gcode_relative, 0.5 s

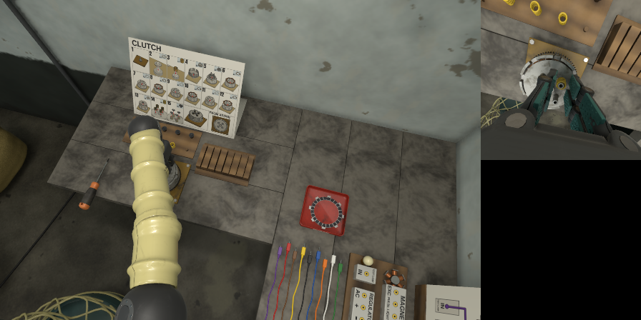R 809 -174 108, 0 0 -100, 17 -98 0, 24. Base. Camera 543 -581 1071, 37 17 -91, 41 -91 0

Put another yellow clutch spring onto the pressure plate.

G91 G1 X11.6 Y6.1 Z13.6 A0.0 B0.0 C0.0 S23.9
